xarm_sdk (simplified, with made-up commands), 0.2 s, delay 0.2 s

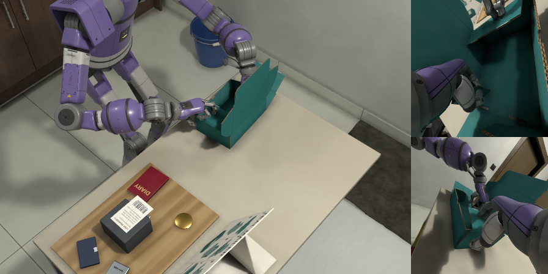R 474 -82 883, 22 36 -90, 45 79 43, 66, tips 15 7 124, 24 87 125, 7 88 125, -10 41 66. L 566 98 832, 14 14 -98, -60 80 2, 0, tips 16 -35 107, 20 -49 107, 7 -46 60, -10 -43 55. Base. Camera 1220 -1008 2246, -39 49 -78, 80 60 -3
right.set_servo_cartesian([474.3, -81.7, 882.9, 154.8, 0.8, 150.1])
right.set_gripper_position(585)
right.move_thumb(14.8, 6.7, 124.2)
right.move_index(23.9, 87.5, 125.2)
right.move_middle(6.8, 88.0, 125.0)
right.move_ring(-9.9, 40.5, 66.2)
left.set_servo_cartesian([566.1, 98.0, 832.4, 178.7, 11.3, -143.1])
left.set_gripper_position(0)
left.move_thumb(15.7, -34.8, 107.0)
left.move_index(19.6, -49.0, 106.5)
left.move_middle(6.6, -45.6, 60.2)
left.move_ring(-9.8, -42.9, 55.4)
base.move(0.0, 0.0, 0.0)

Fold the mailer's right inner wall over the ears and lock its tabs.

right.set_servo_cartesian([453.3, -73.5, 881.2, 152.7, 0.1, 132.1])
right.set_gripper_position(569)
right.move_thumb(15.1, 6.8, 123.9)
right.move_index(24.0, 85.9, 125.3)
right.move_middle(6.2, 86.1, 125.0)
right.move_ring(-9.9, 40.6, 66.3)
left.set_servo_cartesian([565.8, 97.4, 823.4, 178.2, 10.4, -143.2])
left.move_thumb(20.0, -54.1, 95.6)
left.move_index(22.7, -36.8, 96.7)
left.move_middle(6.4, -44.8, 62.7)
left.move_ring(-9.8, -43.0, 55.6)
base.move(0.1, 0.0, 0.0)
